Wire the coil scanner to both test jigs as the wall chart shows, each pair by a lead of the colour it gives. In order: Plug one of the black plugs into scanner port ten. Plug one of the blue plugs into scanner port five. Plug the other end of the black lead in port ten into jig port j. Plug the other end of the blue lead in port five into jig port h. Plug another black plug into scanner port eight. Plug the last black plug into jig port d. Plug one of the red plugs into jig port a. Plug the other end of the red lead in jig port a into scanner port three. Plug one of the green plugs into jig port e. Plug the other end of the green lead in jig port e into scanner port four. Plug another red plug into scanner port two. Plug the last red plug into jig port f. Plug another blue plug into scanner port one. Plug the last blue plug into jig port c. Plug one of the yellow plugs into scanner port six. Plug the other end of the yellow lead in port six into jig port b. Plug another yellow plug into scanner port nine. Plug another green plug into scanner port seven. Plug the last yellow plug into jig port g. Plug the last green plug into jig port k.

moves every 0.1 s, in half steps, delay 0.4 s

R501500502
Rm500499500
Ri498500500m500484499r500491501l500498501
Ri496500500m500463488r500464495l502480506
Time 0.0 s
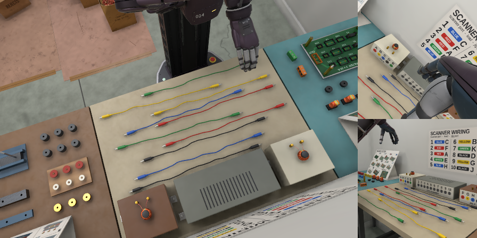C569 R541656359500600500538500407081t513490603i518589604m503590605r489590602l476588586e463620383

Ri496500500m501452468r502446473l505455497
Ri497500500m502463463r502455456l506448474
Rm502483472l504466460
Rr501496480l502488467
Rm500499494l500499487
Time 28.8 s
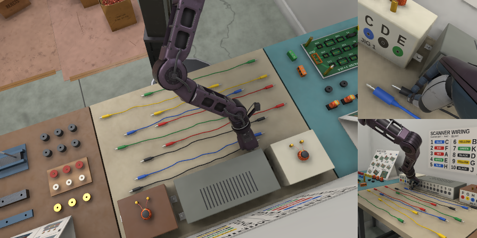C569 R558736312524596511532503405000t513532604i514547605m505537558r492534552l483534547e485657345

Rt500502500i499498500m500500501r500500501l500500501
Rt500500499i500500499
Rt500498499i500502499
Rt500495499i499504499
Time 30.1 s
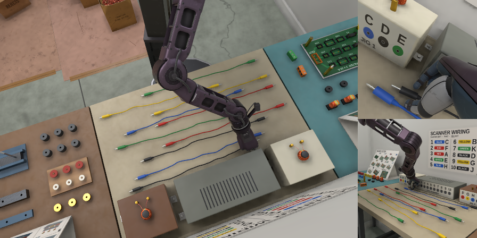C569 R558737312524596511532503405012t512522605i513556606m505537560r492534554l482533548e485657346

R498504501m500499501
R498504501
R499504503l501500501
hold
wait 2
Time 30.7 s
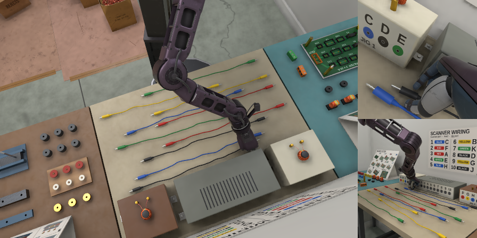C569 R558737312524596511532503405011t512522605i513556606m505537562r492534555l482533549e485657346

Rt500505500i500495500
R499502503
Rt500505500i500494500
Rt500505500i501492500
Rt500505500i501492499
Rt500505500i501491499
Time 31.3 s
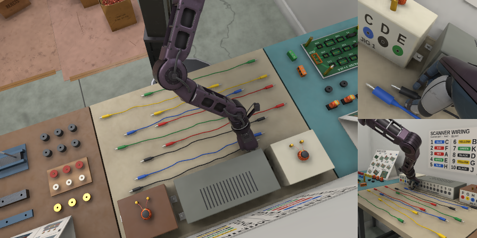C569 R558737312524596511532503405009t512524605i513555606m505537562r492534555l483533550e485657346

R500502504t500501499
Rt502513495i503483494m500500499r500500499l500500499
Rt503524489i505473487m500500497r500500497l500500498
Rt504532484i506468482
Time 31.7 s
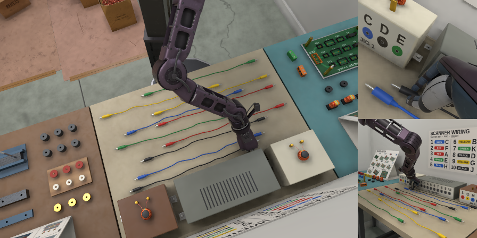C569 R558737312524596511532503405002t513529605i513551607m505537562r492534555l483533550e485657346

Rm500500497l501500498
Rm500500497r500500498l501500498
R501502502t505531484r500500498
Rt505530484m500500497r500500498l500500498
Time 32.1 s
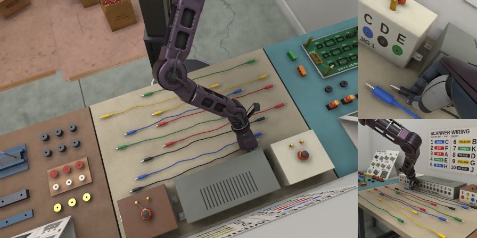C569 R558737312524596511532503405000t513530604i514547606m505537560r492534554l482533549e485657346

hold
Rm500500498r500500498l500500498
Rt505530485i506469482m500500498r500500498
hold
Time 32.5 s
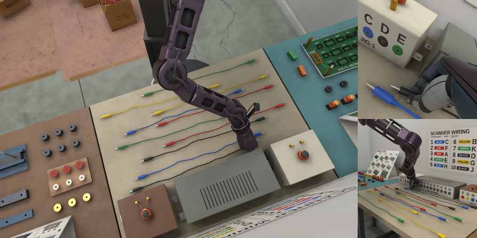C569 R558737312524596511532503405000t512530604i514547606m505537557r492534551l483533547e485657346

hold
R501496502m500501499r499501499l500501499
R499492503
R500484504t505527487i506472485m500501499
R498478505t504520492i504480491r500501499l500501499
R493470508t504515494i503485494m500500499
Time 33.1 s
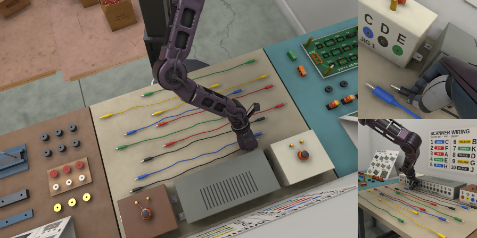C569 R558737312524596511532503405000t512530604i514547606m506537554r492534549l483533545e485657346

R486468509r500501499
R482468509t503516494r500501499l500501499
R479470508
R481474507
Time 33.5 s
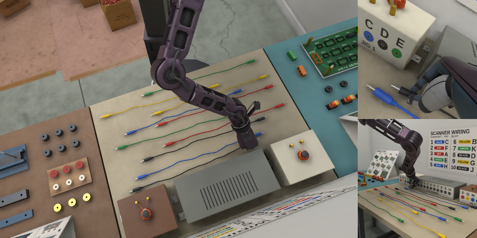C569 R558734313524596511532503405000t513530604i513548606m506538553r492535548l482534543e484656345

R483476506
R486480507
R487484506
R491488504
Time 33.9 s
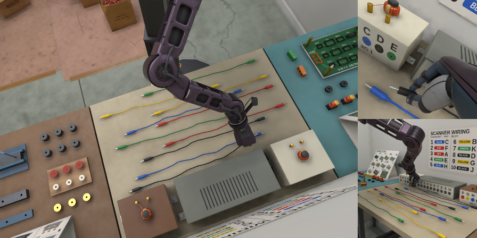C569 R554728314524596511532503405000t513530604i517548607m506538552r492536547l482535542e479651344

R495492503
R496494502
Rt504515494i499483493
hold
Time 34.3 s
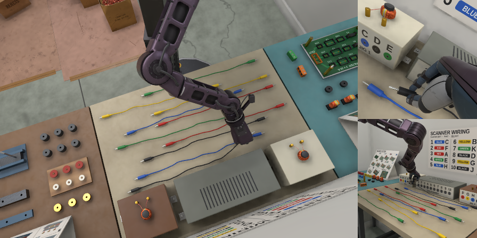C569 R551724315524596511532503405000t513530604i517548607m506538552r492536547l482535542e475647345

hold
Ri503485494
hold
hold
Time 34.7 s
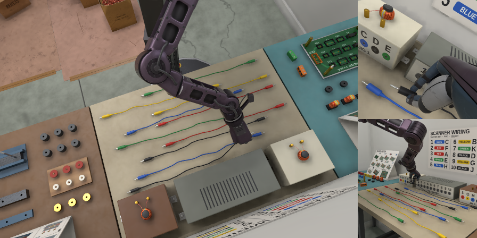C569 R550723315524596511532503405000t514530604i513548606m506538552r492536547l482535542e474646345

hold
R499496503502502499500t500515495
R495494503502508499500
R491490504504514498500
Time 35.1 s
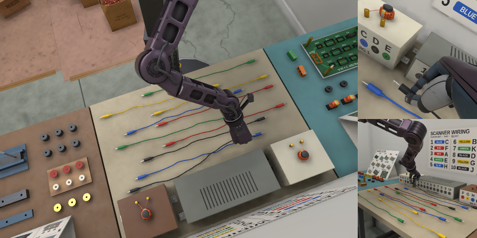C569 R550723315524596511532503405000t516530604i514548606m506538552r492536547l482535542e474646345

R488486503505520497500e483514519
R484480503509524496500e476522529
R479476503511530495500e473528537
R478474504511532495500t499516494i502484494e474532539
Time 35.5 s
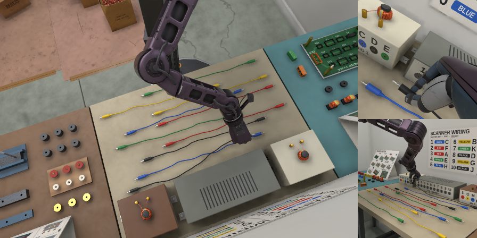C569 R549723315524596512529504404000t516530604i514548606m506538552r492536547l482535542e474646345

R478474506511532495500e478534542
R478474506511532495500e482536542
R478474506511532495500e487534542
R478476506511532495500
